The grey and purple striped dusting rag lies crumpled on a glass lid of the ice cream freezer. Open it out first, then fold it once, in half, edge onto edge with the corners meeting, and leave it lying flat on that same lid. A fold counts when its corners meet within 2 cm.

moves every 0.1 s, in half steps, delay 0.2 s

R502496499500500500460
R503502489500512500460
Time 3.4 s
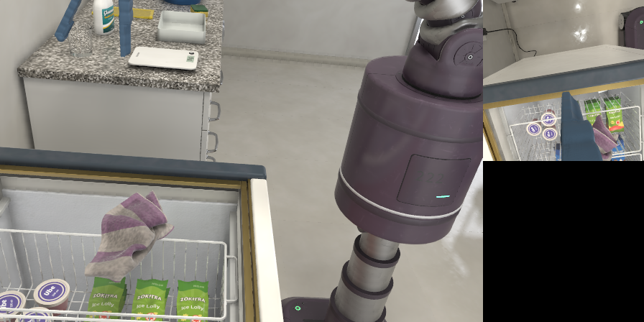C532 R447588490501600500600499502116e503495481

R503514473500532500460
R503524452500552500460
R506532437500568500465
R508538429498578501500
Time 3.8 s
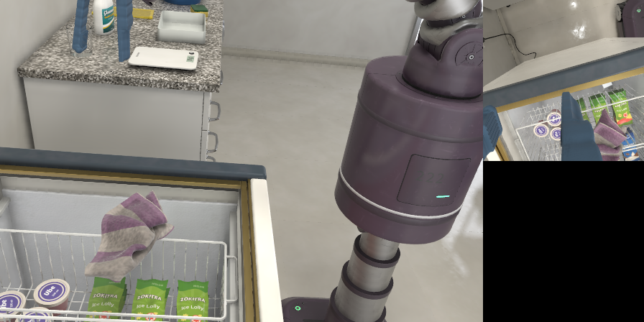C532 R447590486501600500599499485069e503495479

R507538427498582501500
R508540424497584499500
R508540424497582499500
R504540426498584501500
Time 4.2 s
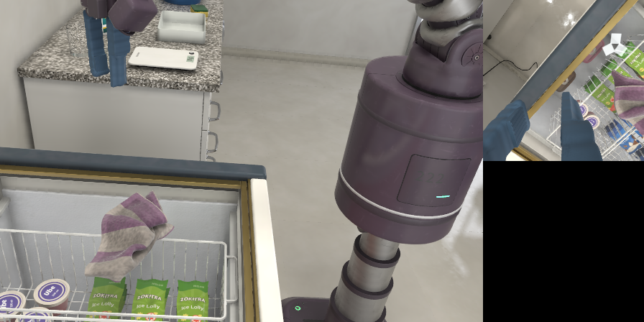C532 R448599471501600499574498432044e502498470

R504538426498584501500
R507538427498582501500
R505540428498584501500
R505540428498584501500
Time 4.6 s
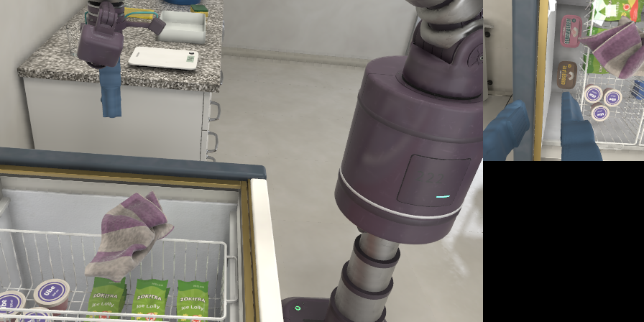C532 R449609454501600498519498402044e502503459

R506542425498582501500
R507542427498582504500e504528450
R507540427498584504500e505528449
R505538428498584504500e503532445
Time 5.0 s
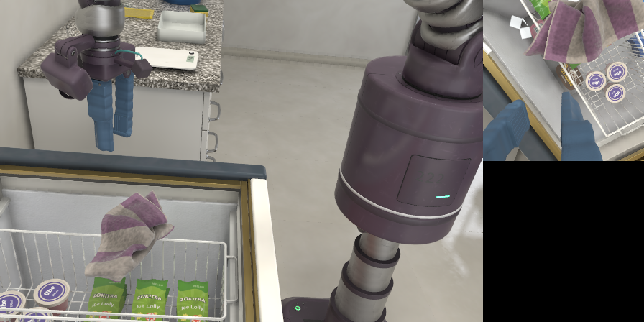C532 R450619438499600498457498410044e502510447

R507540427498582504500e504540438
R506538430497582502500
R506538433497580502500
R503530445499564503500
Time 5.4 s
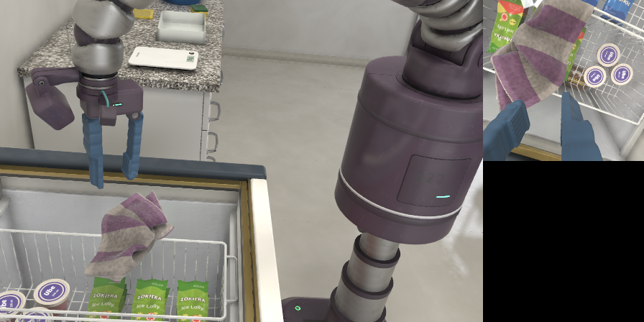C532 R451628421497600499412496453044e503517434

R504522459499548503500
R503512477499528503500
R502500495
hold
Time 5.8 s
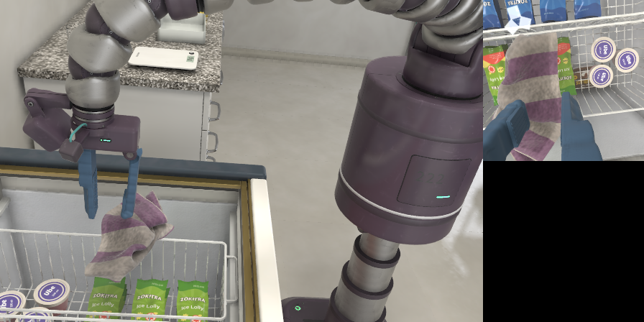C532 R451635410496600500400496495044e505527422

hold
R501496502
hold
hold
R503494505
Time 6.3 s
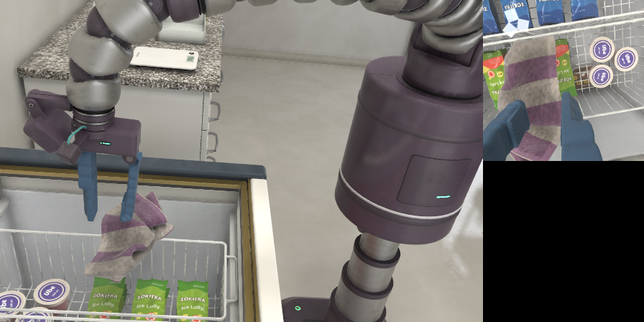C532 R451635410495600500400495497044e506527421

R503492505500502500500
R504494502
R503496501500500500500
hold
R501502502500500500494
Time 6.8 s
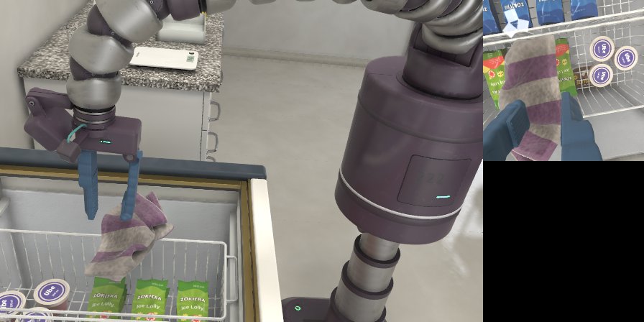C532 R452634410495600500400495498044e506526422

R503520494500502500500
R505538488
R505550488499502503500
R503558494
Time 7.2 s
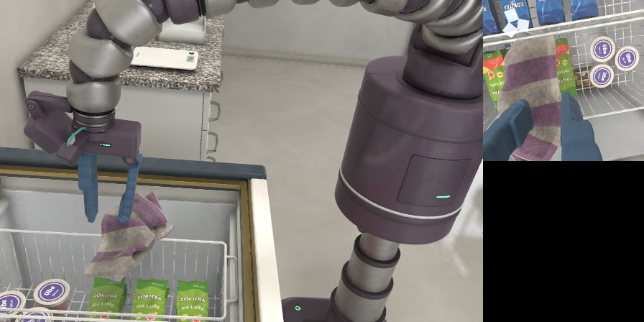C532 R452637410495600500400495498038e506529421

R504552500
R503542501
R501530502
R503522501
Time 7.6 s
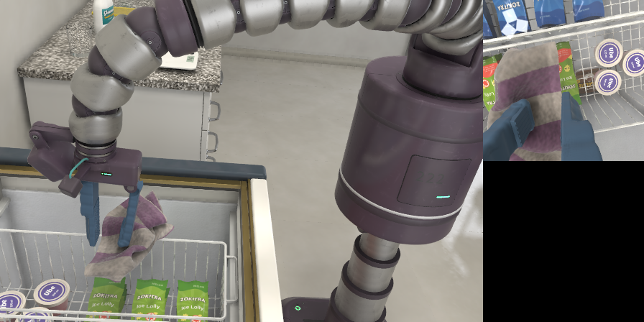C532 R452649408495600500400495499038e506539418

R503510501
R504510502
hold
hold
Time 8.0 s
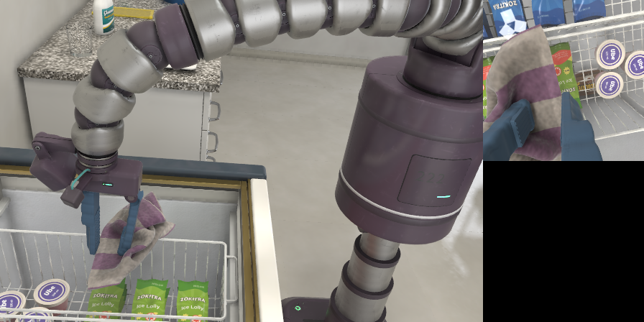C532 R452653407494600500400494499038e505542418

R502506503502500515462
R503506505501500530500e547470490
R508504502499500535500
R508504498500500537500
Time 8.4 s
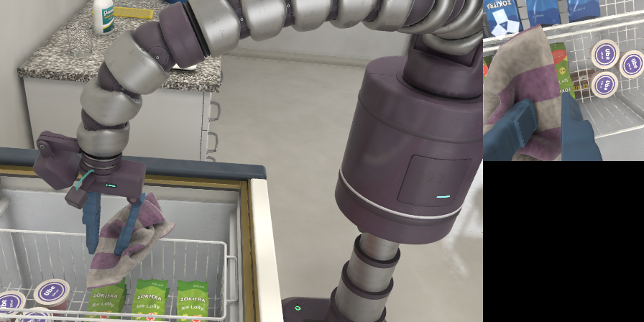C532 R451653408487599500401487499027e507540418

R509504495500498525500
hold
R503506501501500502500
hold
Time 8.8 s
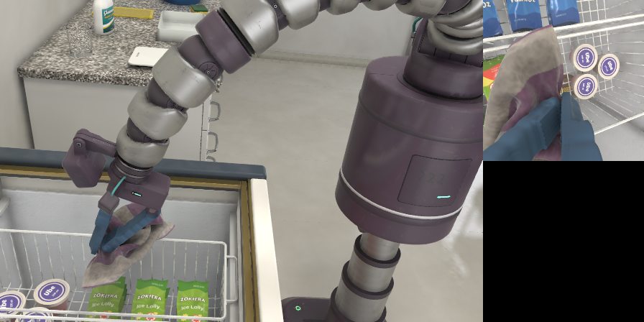C532 R452653408466594500406466499001e519536418

R503504501
R503484501
R504456500
R504424495e507440517
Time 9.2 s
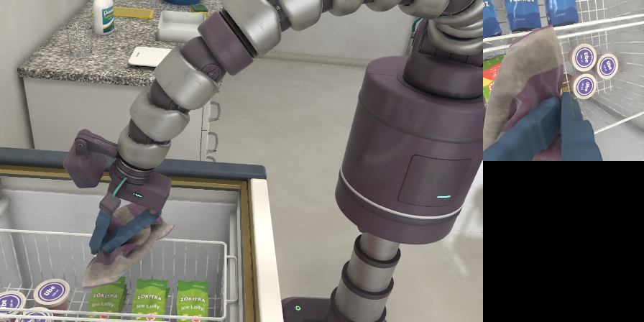C532 R452653408466594500406466499001e520536417

R508406493e505424520
R510410485501488497500e495422524
R514426476502472496500e489432522
R517440470502466496500
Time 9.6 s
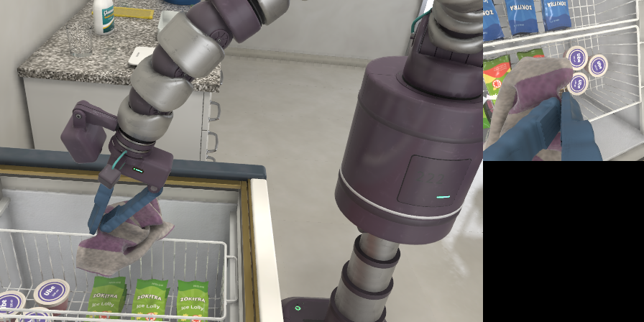C532 R453637406465594499406465498001e522525421

R521446465502464496500
R527452459504462495500
R529456454504462495500
R527464455502462496500
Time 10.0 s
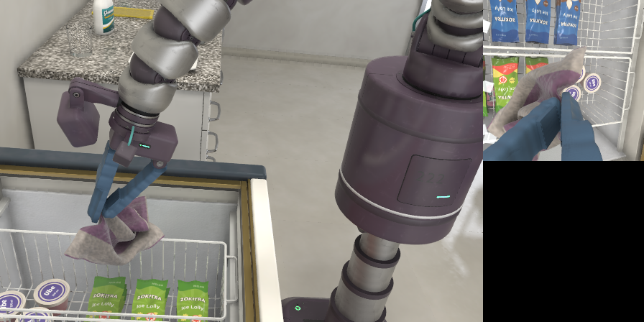C532 R456625398468595493409467473001e521513424

R526466457502462495500
R525466458502462495500
R524468457502464496500
R527468459502464496500
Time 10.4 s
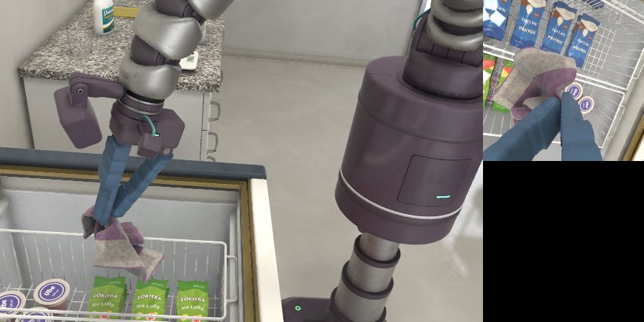C532 R461618388474596488420471448001e522506422

R527468459502462496500
R525468458502462496500
R525470458502464496500
R523468459502464496500
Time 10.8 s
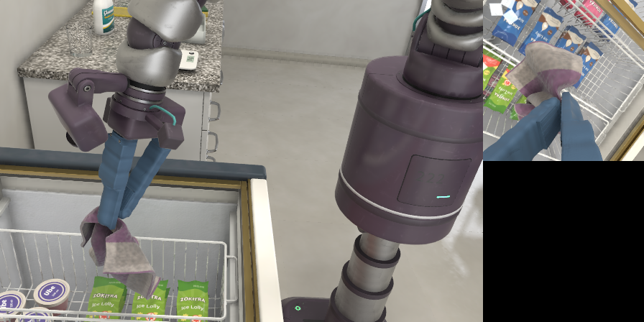C532 R466612379480597483437475427001e524502418

R524468461502464496500
R526470460502462496500
R525468458503462498500
R525468458503464498500
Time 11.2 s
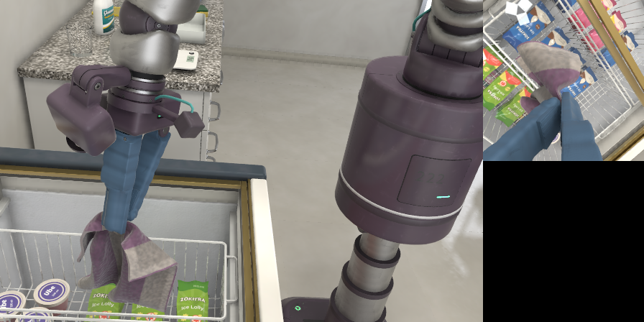C532 R471605369488597481458478412001e525500412

R526468460504464495500
R521466460502464496500
R523472464502466496500
R519476473502472496500
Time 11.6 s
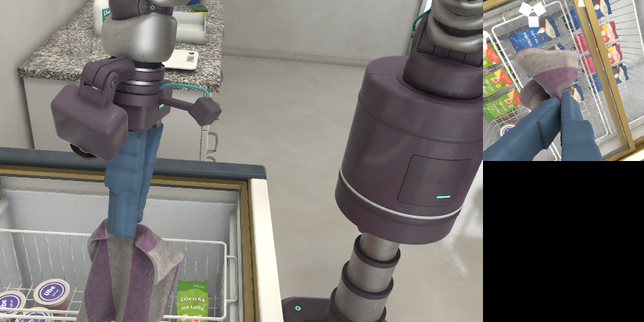C532 R476599360495598482484481403000e527499404

R516482479501480497500
R508488491499490498500
R503494498500496500500
hold
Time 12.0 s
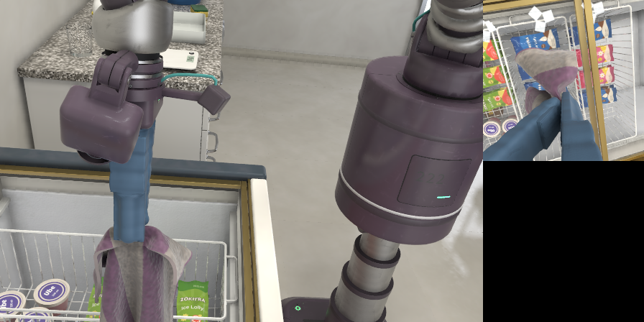C532 R480595353500598482502482402000e527501398

hold
hold
hold
hold
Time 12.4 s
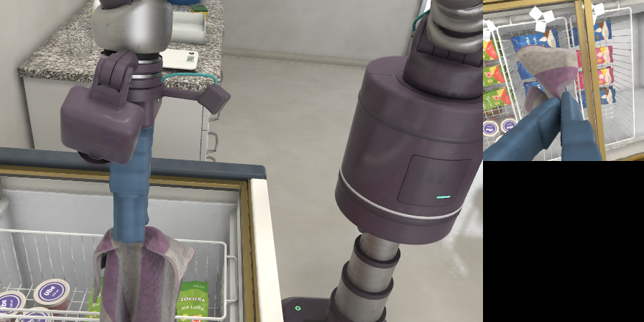C532 R480595353500598483503483402000e527501398

hold
hold
hold
R504496502
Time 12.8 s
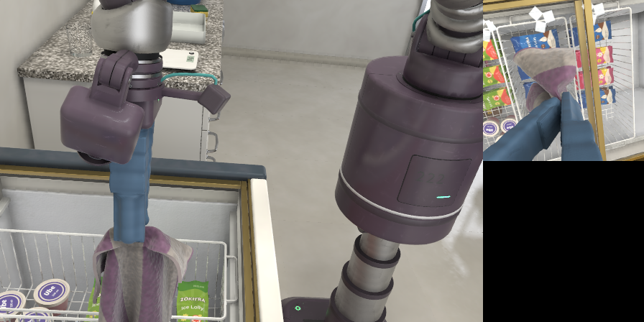C532 R480595353500598483503483402000e527501398

hold
hold
hold
hold
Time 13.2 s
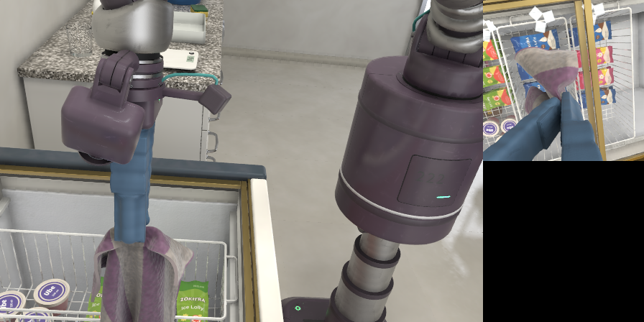C532 R480595353500598483503483402000e527501398

hold
hold
hold
hold
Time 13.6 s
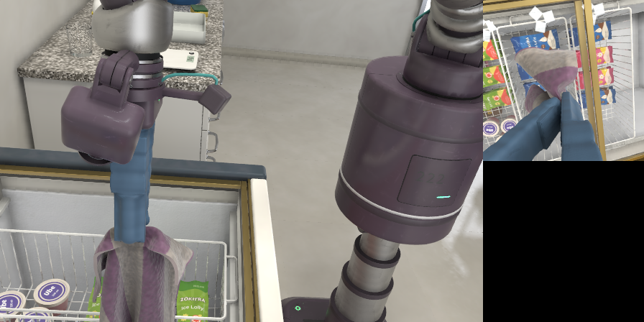C532 R480595353500598483503483402000e527501398

hold
hold
hold
hold
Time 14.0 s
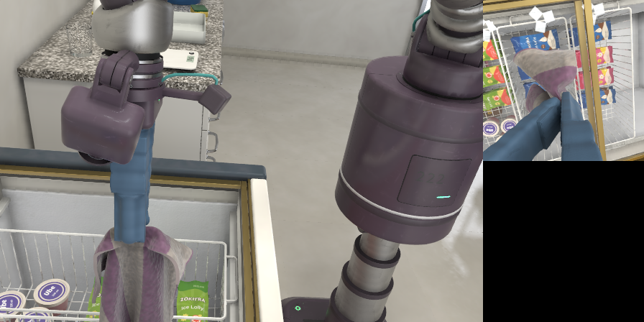C532 R480595353500598483503483402000e527501398

hold
hold
hold
hold
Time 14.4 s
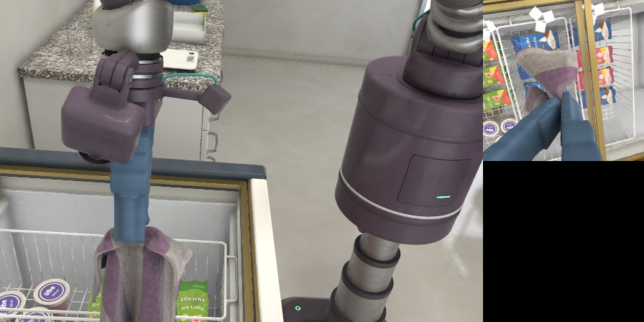C532 R480595353500598483503483402000e527501398

hold
hold
hold
hold
hold
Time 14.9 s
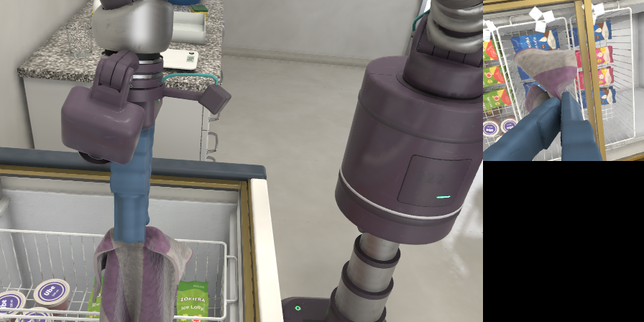C532 R480595353500598483503483402000e527501398

R501508522
R500522544497500499500
R500532564
R501538575496500500500
R500544581
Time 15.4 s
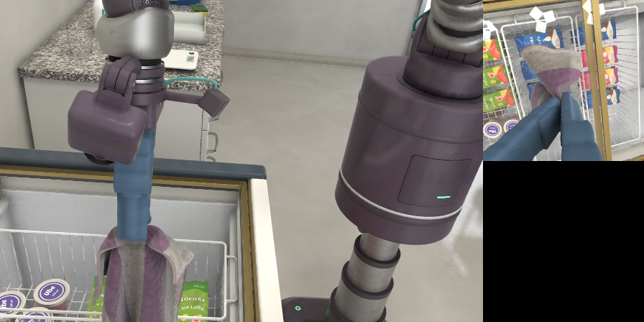C532 R479599359501598482503481402000e526500402

R499544579496500500500
R500544578
R500544581497500499500
R501544580
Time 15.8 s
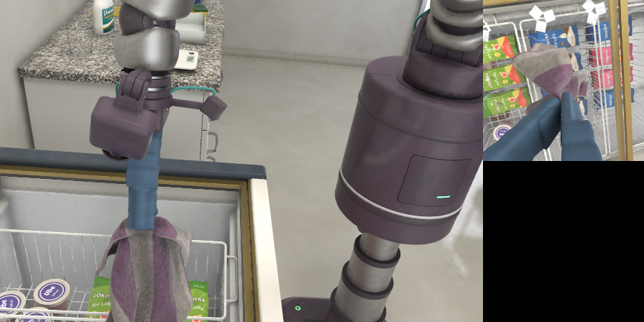C532 R479609376500598478503478402000e523500416

R500544581497500499500
R500546581
R499544579498500501500
R500542578497500502500
